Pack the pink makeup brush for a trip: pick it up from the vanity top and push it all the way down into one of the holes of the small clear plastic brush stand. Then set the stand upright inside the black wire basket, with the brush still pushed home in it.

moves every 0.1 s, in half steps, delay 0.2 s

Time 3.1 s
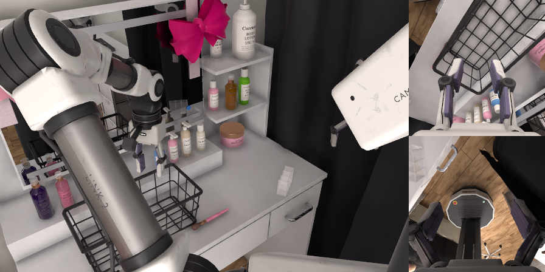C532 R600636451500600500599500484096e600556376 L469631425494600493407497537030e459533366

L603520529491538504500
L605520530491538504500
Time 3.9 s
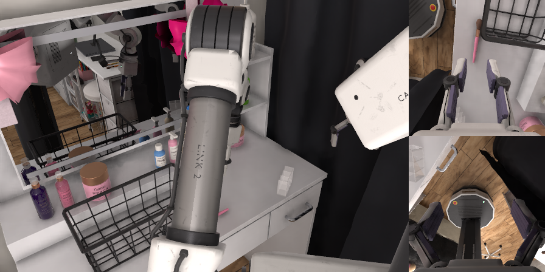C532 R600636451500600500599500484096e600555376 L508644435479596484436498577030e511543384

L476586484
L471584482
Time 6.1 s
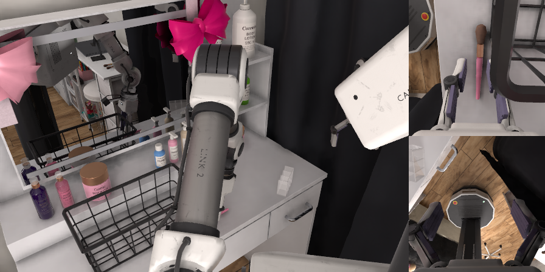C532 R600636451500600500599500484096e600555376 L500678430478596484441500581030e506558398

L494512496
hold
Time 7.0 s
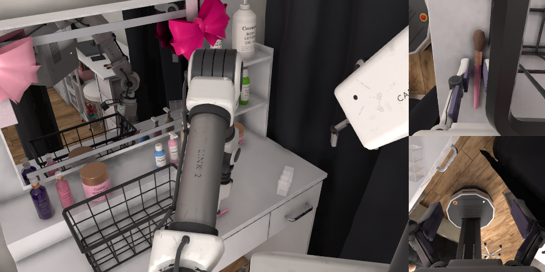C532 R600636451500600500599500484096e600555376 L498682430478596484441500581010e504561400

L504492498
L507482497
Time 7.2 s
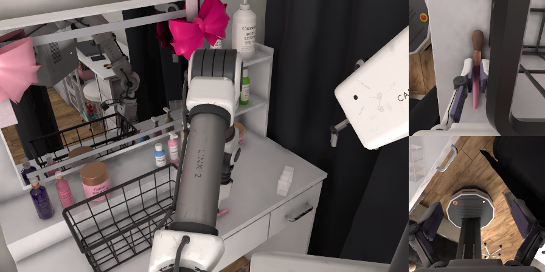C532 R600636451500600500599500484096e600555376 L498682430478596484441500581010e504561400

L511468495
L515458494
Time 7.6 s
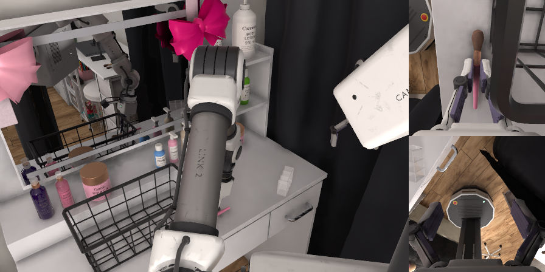C532 R600636451500600500599500484096e600555376 L499679430478596484441500581010e505558398

L506486498
hold
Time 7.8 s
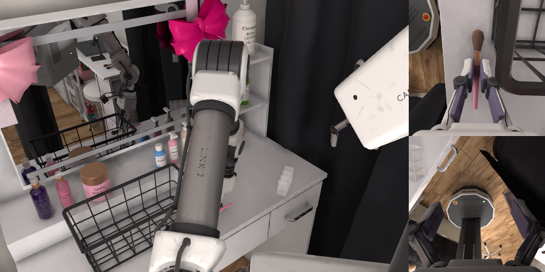C532 R600636451500600500599500484096e600555376 L501674429478596484441500581010e507555395

hold
hold
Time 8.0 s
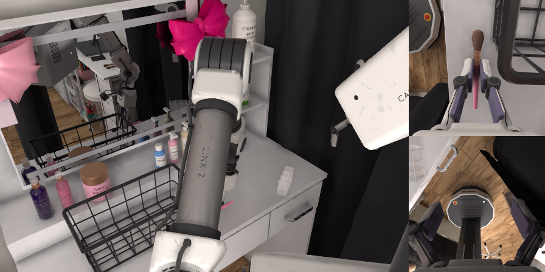C532 R600636451500600500599500484096e600555376 L502673429478596484441500581010e507554395

hold
L511484500
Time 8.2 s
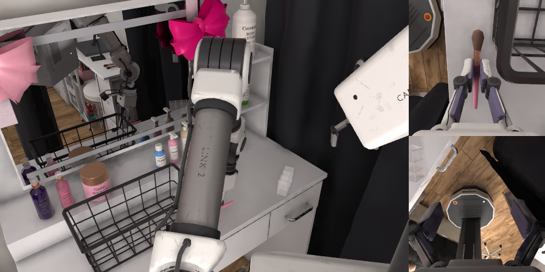C532 R600636451500600500599500484096e600555376 L501673429478596484441500581010e507554395

L522468502500498500500
L541450505492490497500
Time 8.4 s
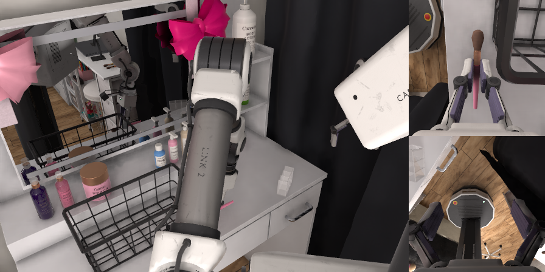C532 R600636451500600500599500484096e600555376 L502673429478596484441500581010e507554395

L555442507486482493500
L555452507479474491500
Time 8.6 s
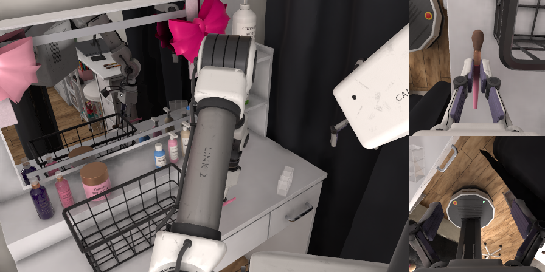C532 R600636451500600500599500484096e600555376 L504669430478596483440500580010e509553393

L546468507476470490500
L539480505474468489500
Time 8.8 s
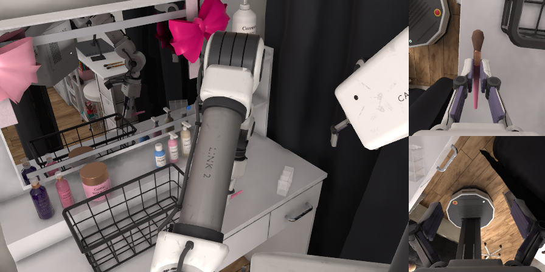C532 R600636451500600500599500484096e600555376 L510663431481595477435506576010e512552392

L537480506476468488500
L536480504476468488500
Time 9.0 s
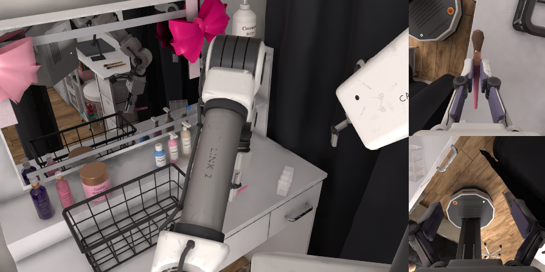C532 R600636451500600500599500484096e600555376 L515660432489593465426516565010e512555394

L536478504476468488500
L537478506474468489500
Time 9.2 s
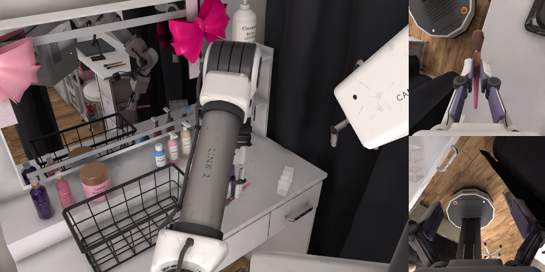C532 R600636451500600500599500484096e600555376 L519658432496590456420524555010e511558396

L539480505474466489500
L537480506474466489500
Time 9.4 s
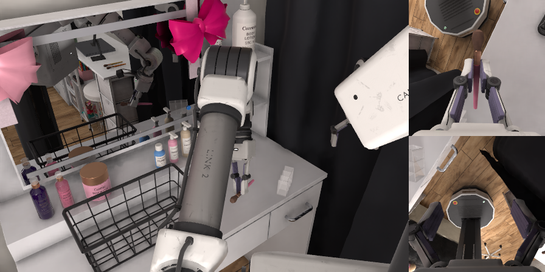C532 R600636451500600500599500484096e600555376 L523656433505586449415531544010e509561399

L537480506476468488500
L536480509476468488500
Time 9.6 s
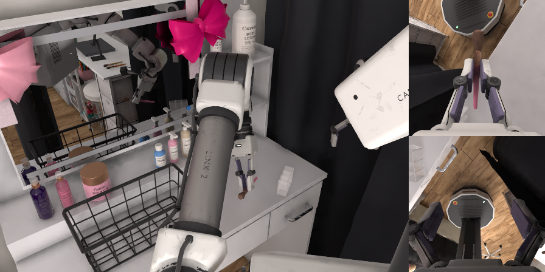C532 R600636451500600500599500484096e600555376 L527654434513581442412537531010e508565401

L536480509474466489500
L534482510474466489500
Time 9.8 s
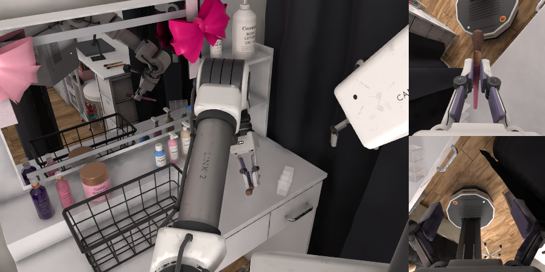C532 R600636451500600500599500484096e600555376 L531652435523575438411542518010e507568403

L535484511476466488500
L534486514476468488500
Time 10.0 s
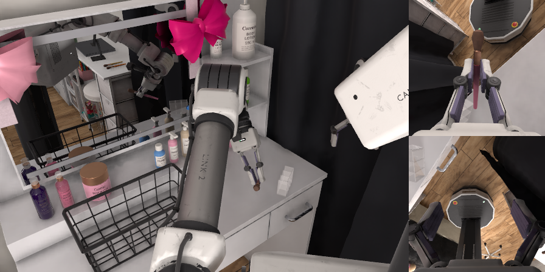C532 R600636451500600500599500484096e600555376 L533650436530570435411545507010e506570404

L534486514474468489500
L532486515474466489500
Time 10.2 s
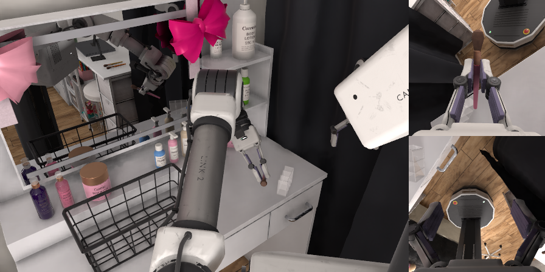C532 R600636451500600500599500484096e600555376 L537649438539564434412548494010e505573405

L531486517476466488500
L529488518476466488500
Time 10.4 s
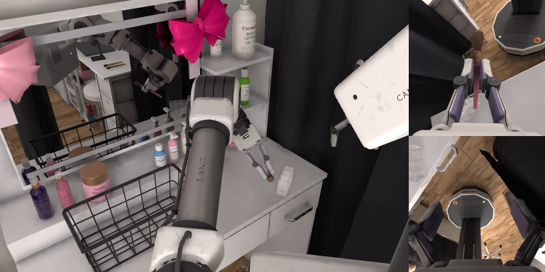C532 R600636451500600500599500484096e600555376 L541647440551554433416549476010e504578408

L529490518476468488500
L528492521476468490500
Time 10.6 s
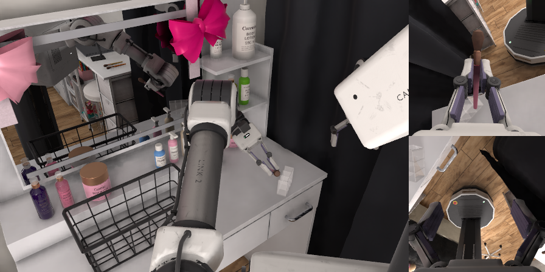C532 R600636451500600500599500484096e600555376 L543646442558549435420550466010e503580408

L527492523476466490500
L527492523475466491500
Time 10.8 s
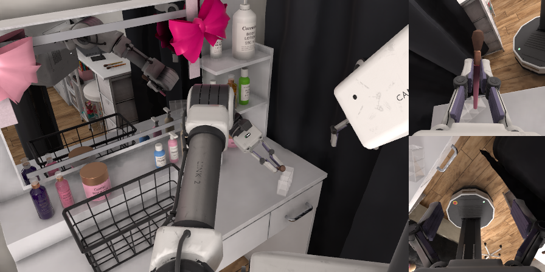C532 R600636451500600500599500484096e600555376 L546645444567541438426549454010e502582409

L525492524474466489500
L524494527476468488500
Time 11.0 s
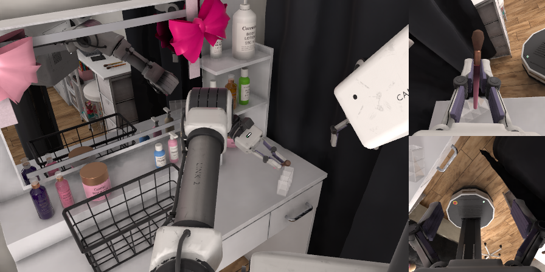C532 R600636451500600500599500484096e600555376 L550645447576532444436546439010e500585410

L524498527476466490500
L523498529476466490500
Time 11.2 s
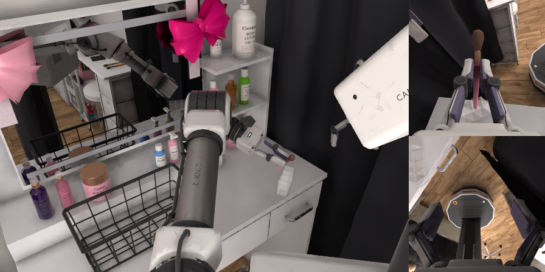C532 R600636451500600500599500484096e600555376 L552644450583524450445542428010e500587411

L523498529476466490500
L522498532476468490500
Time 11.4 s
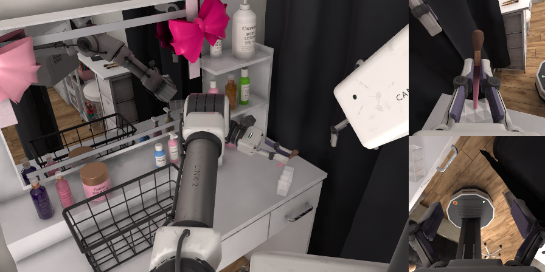C532 R600636451500600500599500484096e600555376 L554644452588519456452539421010e500588411

L521500530475466491500
L522500532475466491500
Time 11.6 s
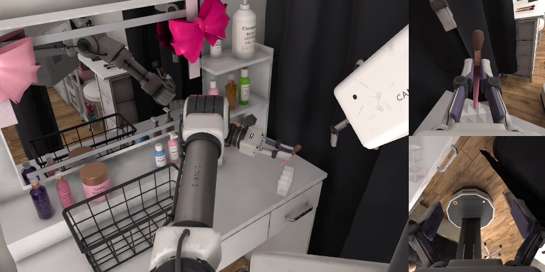C532 R600636451500600500599500484096e600555376 L556644456593513465462533414010e499589411

L521498530476466490500
L521498530476468490500
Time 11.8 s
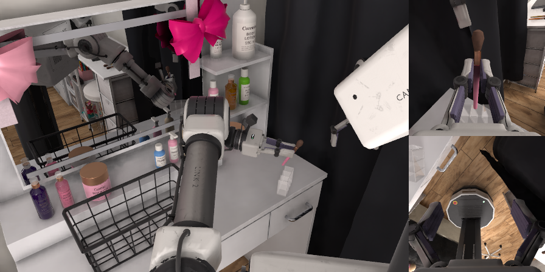C532 R600636451500600500599500484096e600555376 L558644459596507474473526407010e499590411

L521500530476468490500
L522500532475468491500
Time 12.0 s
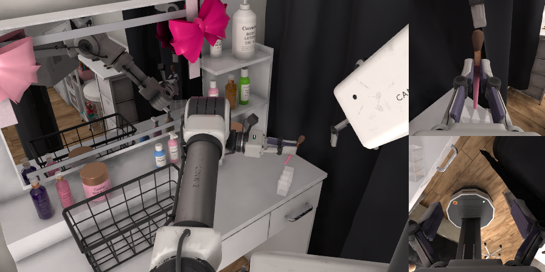C532 R600636451500600500599500484096e600555376 L560644462599502485485519403010e500590411

L520502528477468492500
L515510520484476494500
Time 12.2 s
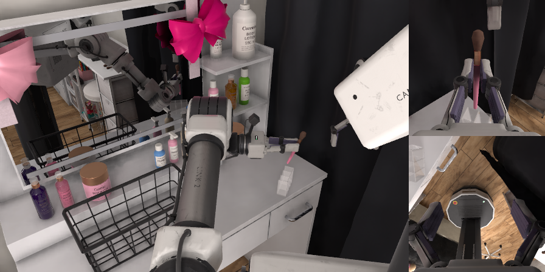C532 R600636451500600500599500484096e600555376 L563644467600497498498509400010e502590411

L508518510490486496500
L503516503
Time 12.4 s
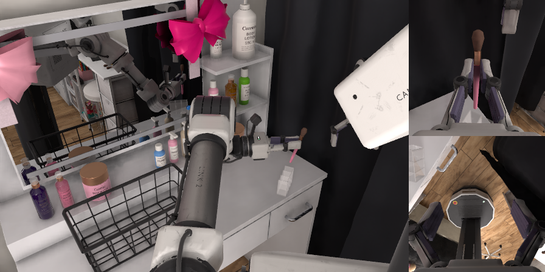C532 R600636451500600500599500484096e600555376 L565645469600495507508502400010e503590411

hold
hold
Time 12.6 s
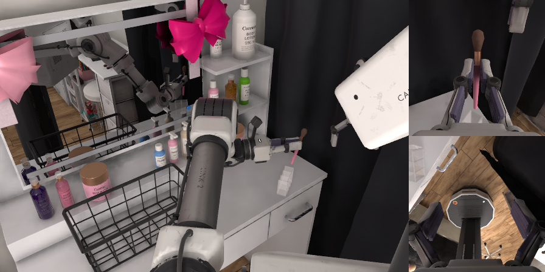C532 R600636451500600500599500484096e600555376 L565647470599494510510500400010e504592411

hold
hold
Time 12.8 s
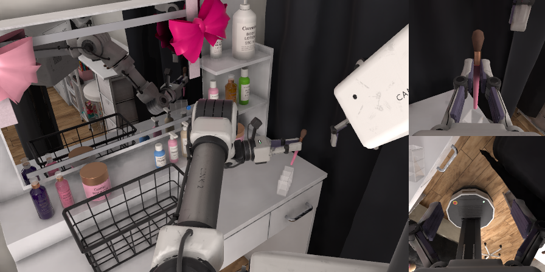C532 R600636451500600500599500484096e600555376 L565647470599494510510500400010e504592411

hold
L495510498
L491524499
L488538498
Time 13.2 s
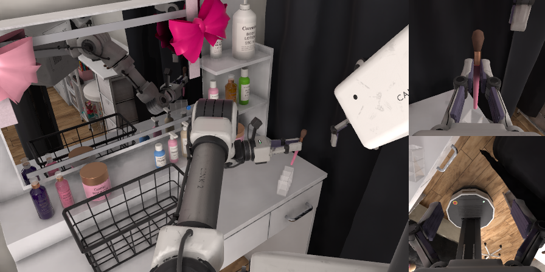C532 R600636451500600500599500484096e600555376 L565647470599494510510500400010e504592411

L490546498
L492552497
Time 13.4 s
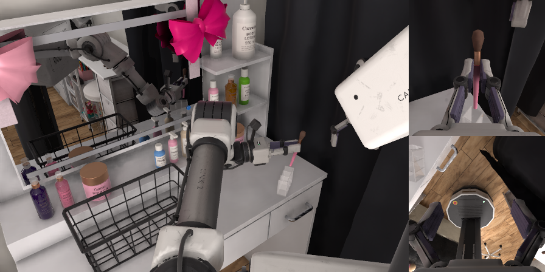C532 R600636451500600500599500484096e600555376 L564649470599494510510500400010e503594412

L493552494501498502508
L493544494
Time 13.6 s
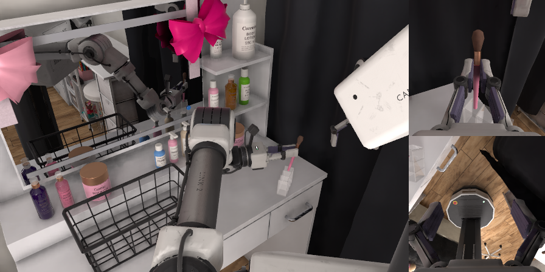C532 R600636451500600500599500484096e600555376 L563654470599494510510500400010e502598412

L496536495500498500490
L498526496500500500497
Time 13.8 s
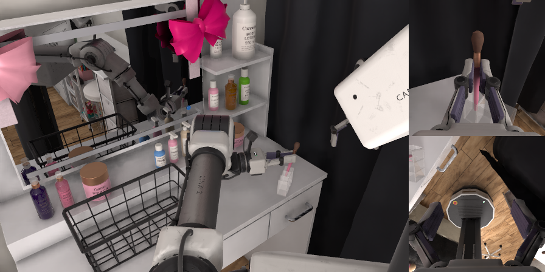C532 R600636451500600500599500484096e600555376 L562661470599495510510500401009e502605413

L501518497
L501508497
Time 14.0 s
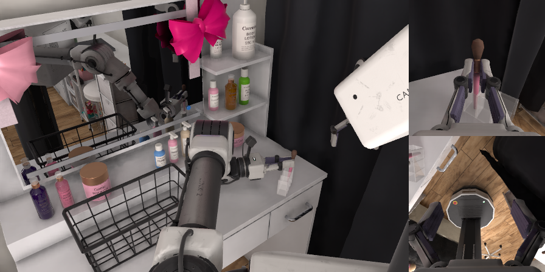C532 R600636451500600500599500484096e600555376 L562665470599494510510500401009e502608413

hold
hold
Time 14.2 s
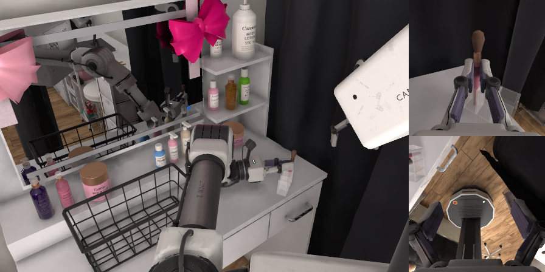C532 R600636451500600500599500484096e600555376 L562666470599495510510500401009e502609413

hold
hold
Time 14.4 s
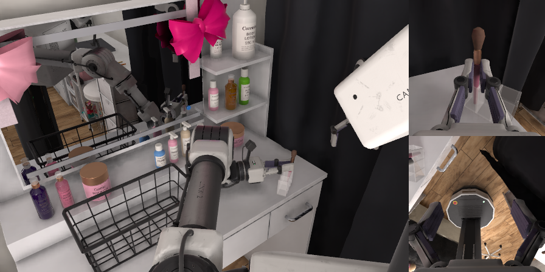C532 R600636451500600500599500484096e600555376 L562667470599495510510500401009e502609413

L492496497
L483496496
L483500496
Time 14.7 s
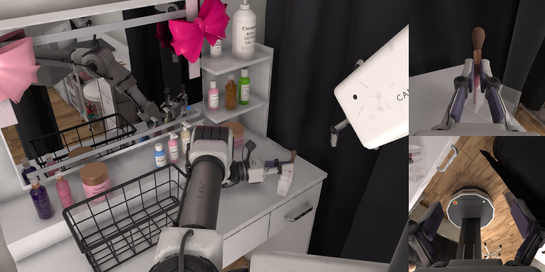C532 R600636451500600500599500484096e600555376 L561666470599495510510500401009e502609413

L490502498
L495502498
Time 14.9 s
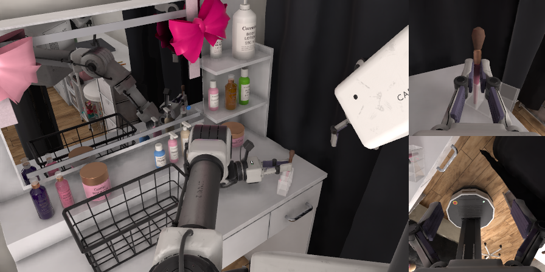C532 R600636451500600500599500484096e600555376 L560666470599495510510500401009e501609413

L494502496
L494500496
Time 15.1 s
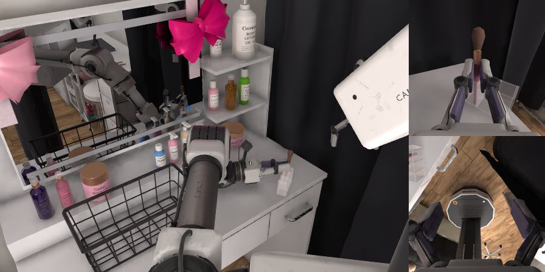C532 R600636451500600500599500484096e600555376 L559667470599494510510500401009e500609413

L497500497501500502517
hold
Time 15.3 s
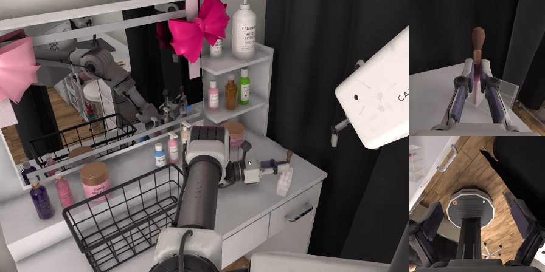C532 R600636451500600500599500484096e600555376 L558667470599494510510500401009e500609413

L501498497
hold
